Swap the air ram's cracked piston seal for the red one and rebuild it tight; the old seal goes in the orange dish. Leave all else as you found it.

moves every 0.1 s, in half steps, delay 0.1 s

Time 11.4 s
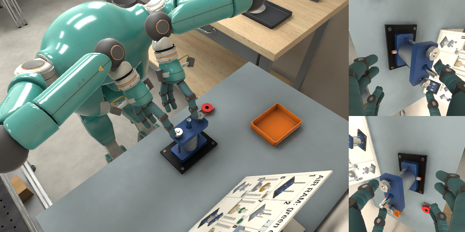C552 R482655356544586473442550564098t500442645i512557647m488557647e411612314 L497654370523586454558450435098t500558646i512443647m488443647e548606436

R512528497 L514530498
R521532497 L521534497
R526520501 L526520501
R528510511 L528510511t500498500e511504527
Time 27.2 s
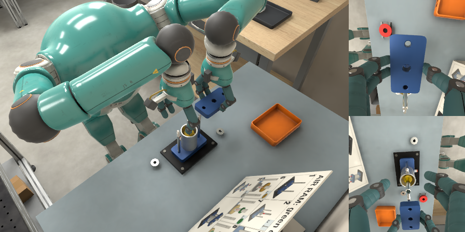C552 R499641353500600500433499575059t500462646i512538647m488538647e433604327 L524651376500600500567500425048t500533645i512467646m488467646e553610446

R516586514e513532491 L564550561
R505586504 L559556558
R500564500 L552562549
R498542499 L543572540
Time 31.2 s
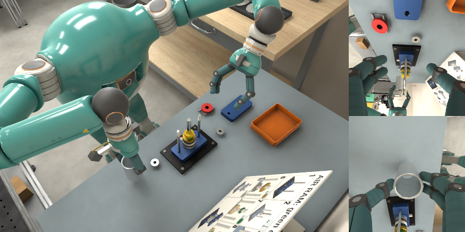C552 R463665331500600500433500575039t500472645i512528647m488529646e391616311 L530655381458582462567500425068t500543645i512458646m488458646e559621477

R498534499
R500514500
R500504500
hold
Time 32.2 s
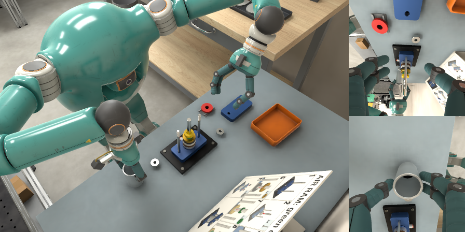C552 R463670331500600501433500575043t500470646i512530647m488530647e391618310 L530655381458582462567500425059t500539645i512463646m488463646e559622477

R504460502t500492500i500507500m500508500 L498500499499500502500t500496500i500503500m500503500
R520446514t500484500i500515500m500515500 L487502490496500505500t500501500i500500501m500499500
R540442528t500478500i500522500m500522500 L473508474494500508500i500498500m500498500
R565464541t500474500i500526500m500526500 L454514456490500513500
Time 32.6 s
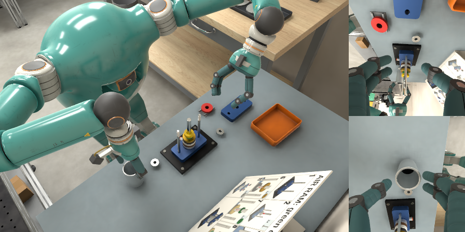C552 R465661332500600501433500575065t500459646i512540647m488541647e397614311 L528655380456581461567500425053t500535645i512465647m488465646e559623475

R580490551t500473500i500524500m500526500e592484517 L440518443486500516500
R586504556t500482500i500518500m500520499e595486523 L435522441486500516500
R588506557i500513499m500512499e596494527 L436524443487500514500
R588508557t500494499e595498533 L444532449489498510500
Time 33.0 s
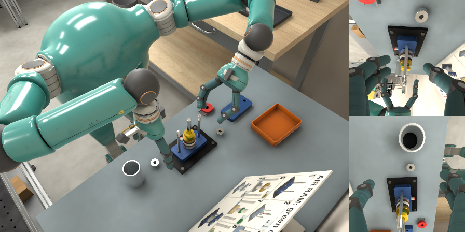C552 R483658343499600501433499575123t500430646i512569647m488571647e418612316 L515659368447572454566501425056t500537645i512464647m488465646e561627466

R585510553e589500537 L452538456492498507500
R568522543e569504532 L462536467
R547534531e546516519 L472532476
R525540516e523518507 L480526482
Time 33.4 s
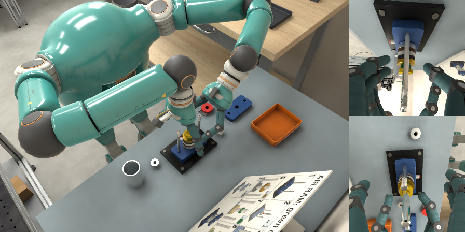C552 R499662354499600500433499575126t500425645i512574646m488574646e433613323 L506667359445567451567500426056t500537645i512464647m488465646e561631458

R509534504e509514500 L488516488
R500520500e500512496 L494508495
R498508499e497504496
Re498498499 L500498500
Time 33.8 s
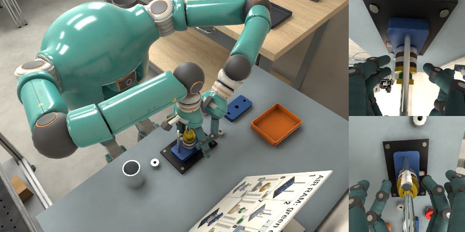C552 R501668355500600500433499575126t500425645i512574646m488574646e434615322 L503670357445567450567500426056t500537645i512464647m488465646e561631456

hold
Lt500496500i500504500m500504500
R498506499 L498500499t500488500i500512500m500512500
R497512501 Li500512500
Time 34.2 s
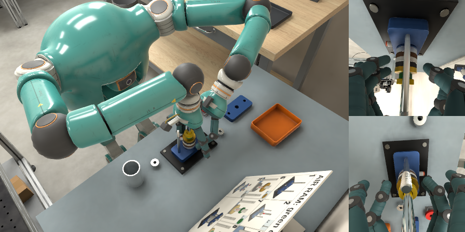C552 R501668355500600500433500575126t500425645i512574646m488574646e434615322 L503670357445567450567500426053t500535645i512466647m488466646e561631456

R497512501 Lt500488500i500512500m500512500
R500510500 Lt500491500i500508500m500508500
R502508501 Lt500494498i500504498m500504498
R502510501 Lt500491496i500507497m500506497
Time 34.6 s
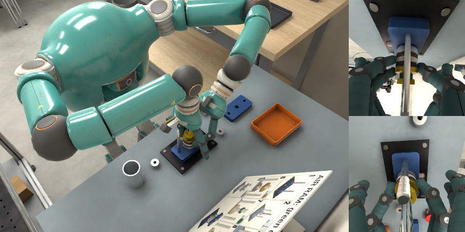C552 R501670355500600500433500575126t500425645i512574646m488574646e434616322 L503670357445567450567500426029t500523646i512477647m488478647e561631456

R500512500
R500514500 Lt500487496i500511498m500511498
L502498501t500486496i500512498
L502494501t500485496i500513497m500512497
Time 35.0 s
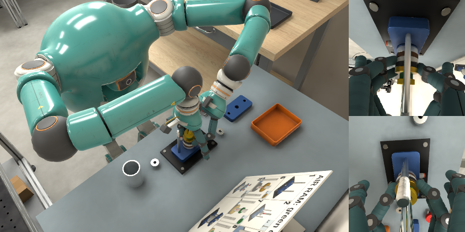C552 R501671355501600501433500575126t500425645i512574646m488574646e434617322 L503670357445567450567500426028t500523645i512477646m488478646e561631456

R501514498499500502500 L502492501t500484495
L501490498t500482494i500514496m500513496
L503488499
R498514499 L502486501t500480492i500515495m500514495
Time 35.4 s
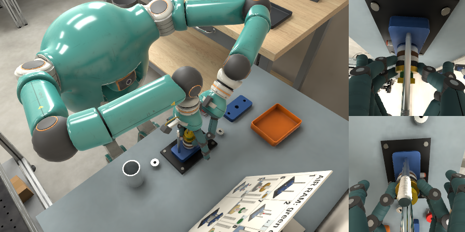C552 R501671355501600500433500575126t500425645i512574646m488574646e434617322 L503669357445568451567501426029t500524646i512477647m488478647e561631456

L502488501t500480492i500516495m500515495
hold
Lt500478491i500518494m500517494
hold
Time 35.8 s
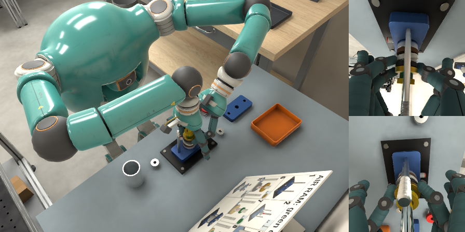C552 R501671355501600500433501575126t500425645i512574646m488574646e434617322 L503668357445567451567500426028t500523645i512477647m488478647e561631456

R498512499 L500500500t500477490i500519493m500518493
R498508499 L502504501
R498504499 L502506501t500476490i500520493m500519493
R500498500 L502510501t500475489i500521493
R500492500 L502512501i500522492m500520492
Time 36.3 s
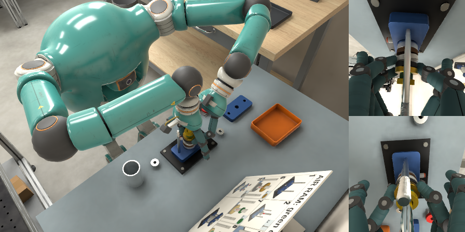C552 R501670355500600500433500575126t500425645i512574646m488574646e434616322 L503668357445567450567500426028t500523645i512477647m488479647e561631456

R500486500 Lt500474488m500521492
L502510501
R501496498
hold
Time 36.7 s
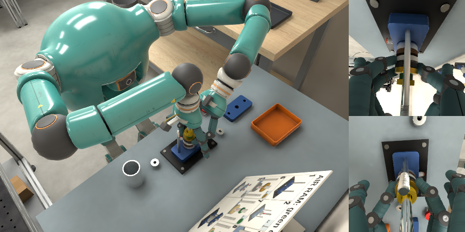C552 R501668355500600500433500575126t500425645i512574646m488574646e434616322 L503668356445567450567500426027t500522645i512477647m488479646e561631456

hold
Rt500505500i500495500m500495500 L501510503t500480492i500518494m500516494
Rt500513500i500488500m500487500 Lt500493498i500506499m500506499
Rt500512500i500488500m500488500 Lt500501500i500499500m500499500
Rt500510500i500489500m500489500 L503506504t500502500i500498500m500498500
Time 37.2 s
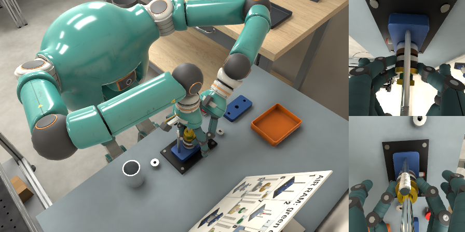C552 R501668355500600500433500575110t500436646i512563647m488563647e434616322 L503669357445567450567500426030t500524645i512476647m488478647e561631456

Rt500507500i500489500m500489500 L513490510t500502500i500497500m500497500
Rt500506500i500488500m500488500 L527472523501502498500t500503500i500496500m500496500
R499498502504496497500t500505500i500489500m500489500 L544454538503506495500t500512500i500489500m500488500
R502496501505490494500t500506500i500488500m500489500 L553446547505510489500m500489499
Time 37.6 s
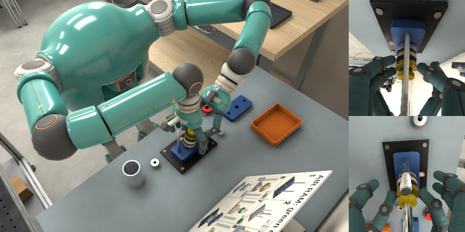C552 R501668355501600501433500574089t500444646i512550647m488550647e434616322 L509664361445568452566500424041t500529645i512471647m488472647e561629461

R500496500509486491500t500507500i500488500m500488500 L548462540511516481500t500508500m500492499e495468515
R500496500511484490500t500508500i500490500m500490500 L537482530516520476500
R501496498513482491500t500509500i500495500m500495500 L530490525516522475500
R503496499513482491500t500509500i500497500m500497500 L528492524515524472500
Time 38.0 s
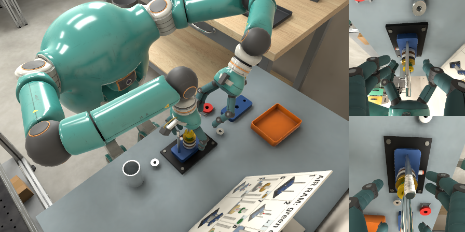C552 R501667355507599509424499565069t500452646i512538647m488539647e430618319 L518658369452580466555497416056t500537645i512464647m488464646e560624462

R503496499511482490500t500509500 L528494524515524472500
R503498499511484490500t500500499i500496500m500496500 L528494524517522473500
R500508500510488493500t500509499i500490499m500489499 L528494524517522473500
R500518500506492496500t500503500i500498500m500498500 L527494523515522474500
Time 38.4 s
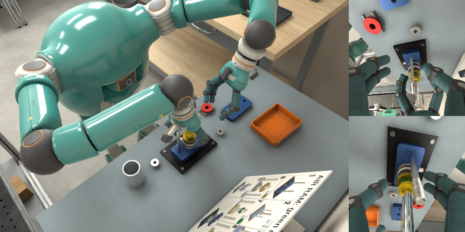C552 R502667355512598518417500556058t500459645i512534647m488534647e427622316 L524657375465592483539498408056t500537645i512464647m488464646e558619457

R500522500i500503500m500502500e492510494 L520494518512518479500
R500516500501500498500m500505500e495500497 L514496513509512486500
R500508500e498500499 L508498506503506493500
hold
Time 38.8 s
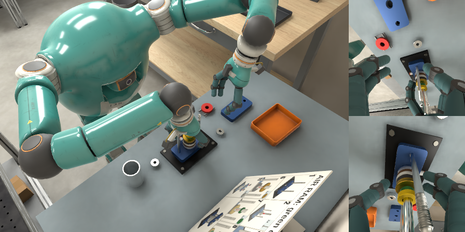C552 R502670355513597520416500555057t500462646i512536647m488536647e426623315 L528656378474596492529500404056t500537645i512464647m488464646e557617454

R500502500m500501500
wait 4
L497502501
hold
hold
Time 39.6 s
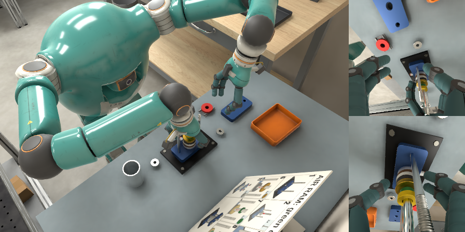C552 R502671355513597520416500555058t500462646i512537647m488537646e426624315 L527656378474596492529500404056t500537645i512464647m488464646e557617454

hold
Rt500508500i500492500m500492500
R500502500t500512500i500488500m500488500
Rt500512500i500488500m500488500
Rt500512500i500488500m500488500
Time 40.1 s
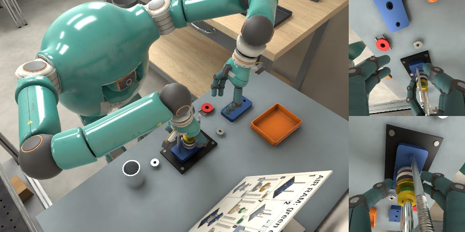C552 R502671355513597520416500555038t500472646i512527647m488527647e426624315 L528656378474596492529500404056t500537645i512464647m488464646e557617454

Rt500506500i500495500m500495500
Rt500505498i500497499m500497499
Rt500507497i500495498m500495498
hold
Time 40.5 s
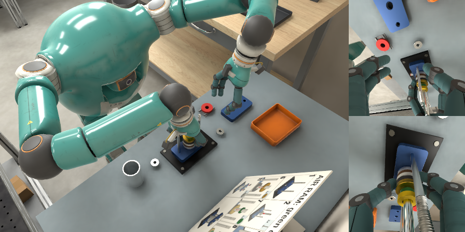C552 R502671355513597520416500555031t500475645i512523647m488524647e426624315 L528656378474596492529500404056t500537645i512464647m488464646e557617454

R500498500t500507498
R500494500
R500490500
R500490500
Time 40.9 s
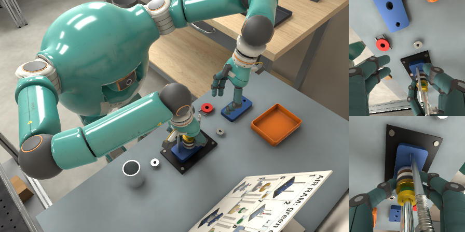C552 R502670355513597520416500555031t500476645i512523646m488523646e426623315 L528656378474596492529500404056t500537645i512464647m488464646e557617454

hold
hold
hold
R499480502
R499460502
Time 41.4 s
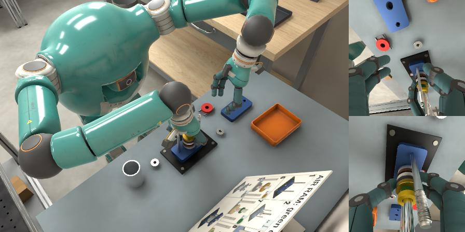C552 R502669355513597520416500555031t500476645i512523646m488523646e426622316 L528656378474596492529500404056t500537645i512464647m488464646e557617454

R500446500
R502444501
R500440500e501466512
R500440500
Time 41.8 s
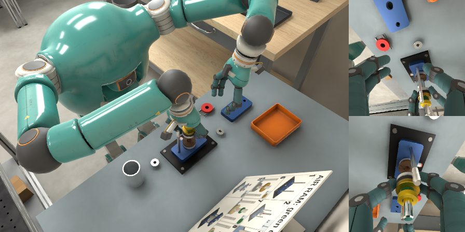C552 R502658356513597520416500555031t500476645i512523646m488523646e427617318 L528656378474596492529500404056t500537645i512464647m488464646e557618454

R500440500
R498440499 L499500497
R494440495 L486502487
R484444488 L470504470
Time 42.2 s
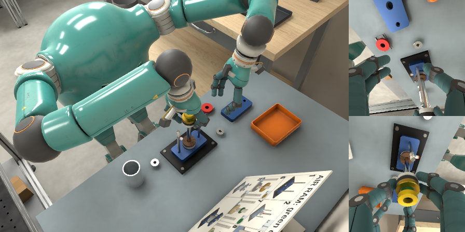C552 R502645355513597520416500555031t500476645i512523646m488523646e427611320 L527656378474596492529500404056t500537645i512464647m488464646e557618453

R458468463e458486487 L446508450e485492442
R432492437e428502470 L429512436e479488426
R420504425e415512465 L420510430e471494416
R421504428e416514472 L422514430e468500417
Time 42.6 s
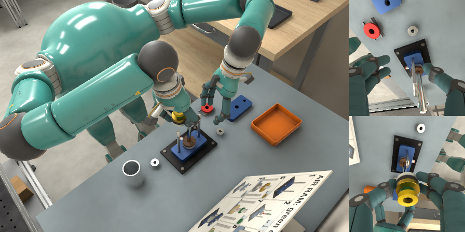C552 R491639346513597520416500555031t500476645i512523646m488523646e414611315 L515658367474596492529500404056t500537645i512464647m488464646e553616438

R439504442e436512481 L438528444500500500500
R456502462e454506490 L458544463
R478500481e478502496 L480552482
L493552497
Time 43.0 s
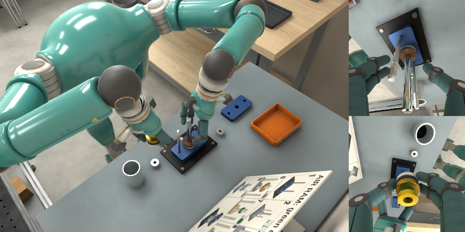C552 R479640335513597520416500555031t500476645i512523646m488523646e403612312 L503665356475596493529501404056t500537645i512464647m488464646e549619427

L499538502
L500522500
L500510500
Li500500499
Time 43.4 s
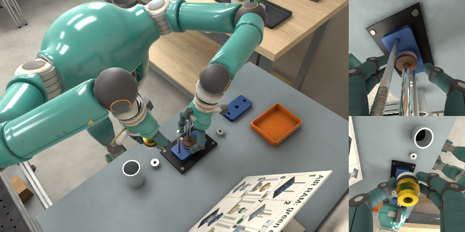C552 R479640335513597520416500555031t500476645i512523646m488523646e403612312 L502672356475596493529500404056t500537645i512464647m488464646e550622427

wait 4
L501500498
hold
Li500501501
hold
hold
L502502501t500492500i500499500m500508500
L502504501t500488500m500512500
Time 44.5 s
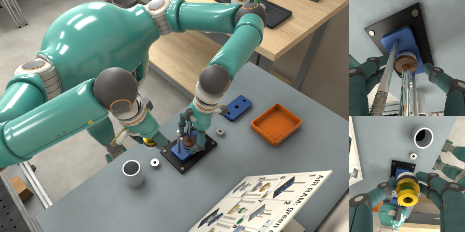C552 R479640335513597520416500555031t500476645i512523646m488523646e403612312 L502672356475596492529500404056t500537645i512465647m488464646e550622428

Lt500488500m500512500
Lt500488500m500512500
Lt500493500i500501500
Lt500498499i500504499m500501499
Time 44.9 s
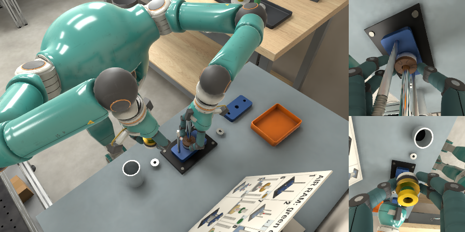C552 R479640335513597520416500555031t500476645i512523646m488523646e403612312 L503673356475596492529500404038t500524646i512463647m488475647e550622428

Lt500496497i500507499m500503498
L500502500i500505499m500504498
Lt500493498i500504500m500507498
L500500500i500501501m500508499
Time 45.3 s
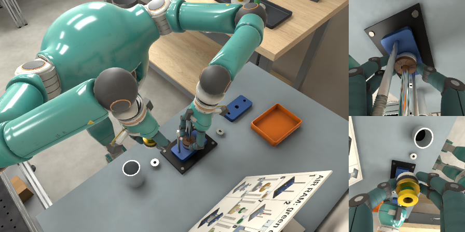C552 R479640335513597520416500555031t500476645i512523646m488523646e403612312 L502673356475596492529500404035t500524645i512469646m488474646e550622428

L500492500
L500482500
L501460498m500508498
L501442498
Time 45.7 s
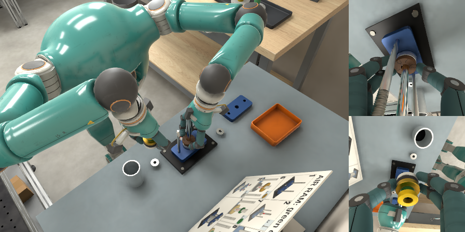C552 R479640335513597520416500555031t500476645i512523646m488523646e403612312 L503670356475596492529500404035t500523645i512469647m488474647e549620428

L498434499t500495499i500502499m500507498
L500432500
L499432502
L499432502t500494499i500502500m500509498
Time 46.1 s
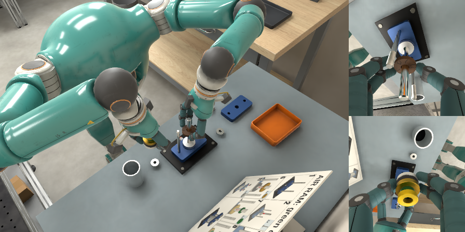C552 R479640335513597520416500555031t500476645i512523646m488523646e403612312 L503656356475596492529500404034t500523645i512471646m488474647e547614427

L500432500
L508436502500496500500
L531458510503484499500
L557484516504470495500
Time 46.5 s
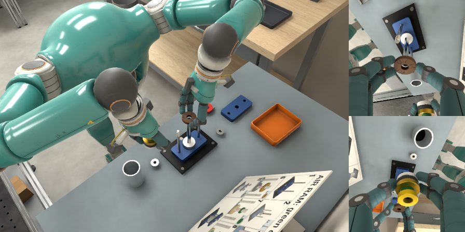C552 R479640334513597520416500555031t500476645i512523646m488523646e403612312 L504642356475596492531500405033t500523646i512472646m488474647e545609428

L570502520504464495500e517490539
L572510521506464496500
L572514521506464496500
L573516519504462495500
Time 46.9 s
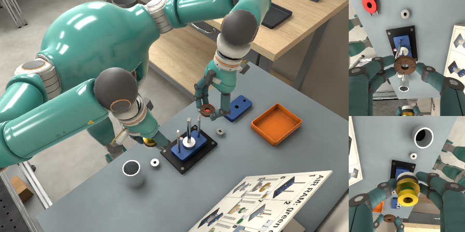C552 R479640335513597520416500555031t500476645i512523646m488523646e403612312 L519642360480597490555503417033t500523646i512472646m488474647e549608436

L573514519504462495500
L572514521506462496500
L572512521506462496500
L573512519505464494500
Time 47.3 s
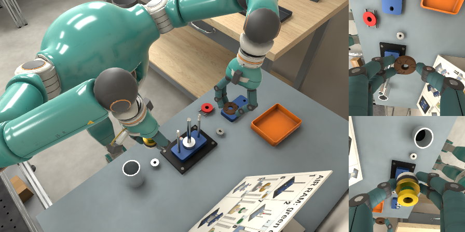C552 R479640335513597520416500555031t500476645i512523646m488523646e403612312 L535646365486598489577504436033t500523646i512472646m488474647e552609443

L573514519505464494500
L573516519504462495500
L573516519506462496500
L573514519506462496500
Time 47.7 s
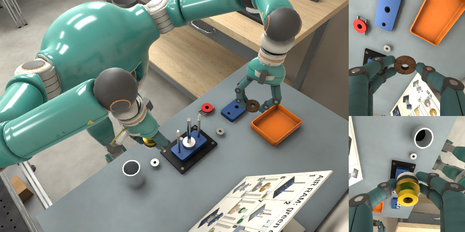C552 R479640335513597520416500555031t500476645i512523646m488523646e403612312 L551649369492599489592503460033t500523646i512472646m488474647e554610447

L573518519505462494500e503500512
L570526520504464495500e504502511
L562550518504468495500
L552574516504474495500
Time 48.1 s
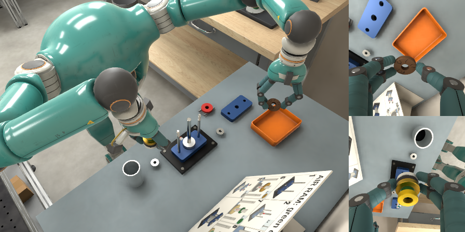C552 R479640335513597520416500555031t500476645i512523646m488523646e403612312 L567654373498600492599501486033t500523646i512472646m488474647e555612449

L533572509502484496500
L514554504
L502528501500498500500
hold
